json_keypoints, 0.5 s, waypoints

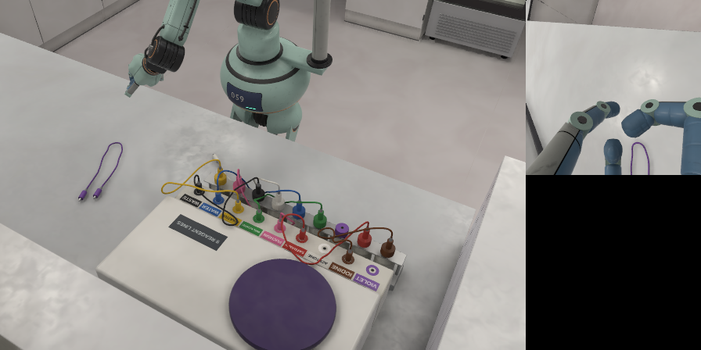R 425 -164 170, -19 -73 -66, 16 64 -75, 9, tips 0 0 147, 16 9 109, -16 9 109. Base. Camera 1342 798 1027, -62 -35 -70, -50 87 1
{"arm": {"points": [447.8, -76.0, 248.6, 423.1, -172.9, 180.7, 427.7, -154.4, 158.8], "thumb": [0.0, 0.2, 146.8], "index": [16.1, 9.3, 108.5], "middle": [-16.3, 9.1, 108.6]}, "base": [0.0, 0.0, 0.000]}

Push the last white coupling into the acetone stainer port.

{"arm": {"points": [447.8, -76.2, 248.5, 414.0, -210.2, 224.4, 437.0, -117.6, 114.9], "thumb": [0.0, -76.6, 148.6], "index": [65.6, 37.8, 147.6], "middle": [-65.5, 38.1, 147.8]}, "base": [0.0, 0.1, 0.000]}
